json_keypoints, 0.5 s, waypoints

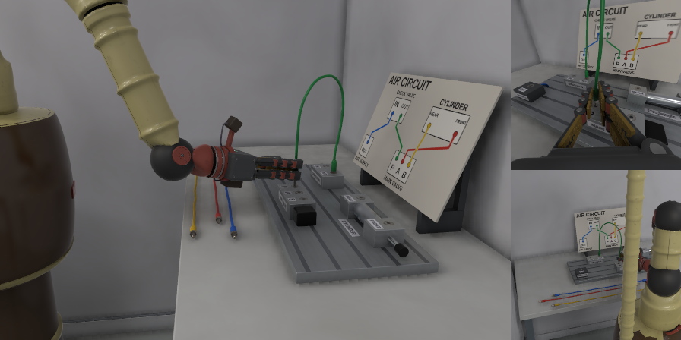R 671 -215 881, 95 22 -22, 23 -97 3, 11. Camera 321 -1012 1138, 30 91 -29, 95 -32 0
{"arm": {"points": [557.0, -241.6, 906.8, 667.3, -199.6, 880.1, 674.6, -230.1, 880.9]}}

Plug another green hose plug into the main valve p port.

{"arm": {"points": [556.3, -241.2, 893.7, 668.0, -204.9, 866.9, 672.6, -224.3, 867.5]}}
